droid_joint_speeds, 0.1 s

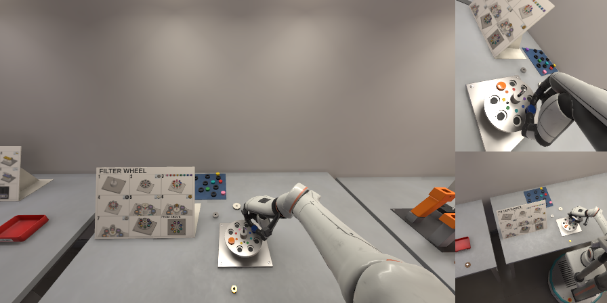R joints 12 -24 141 26 49 -81, 431 33 54, 0 0 -100, 84 54 0, 10, tips 24 44 154, 25 86 157, 9 64 89, -15 61 80, -31 60 73. Torso joints 384. Base. Camera 31 154 629, 88 -2 -47, -3 -100 0

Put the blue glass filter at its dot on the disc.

[0.04, 0.03, 0.03, 0.06, -0.03, -0.08, 1.00, 0.000, 0.000, 0.000, 0.000, 0.000, 0.000, 0.000, 0.000, 0.000, 0.000, 0.000, 0.000, 0.000, 0.000, 0.000, 0.000, 0.000, 0.000, 0.00]
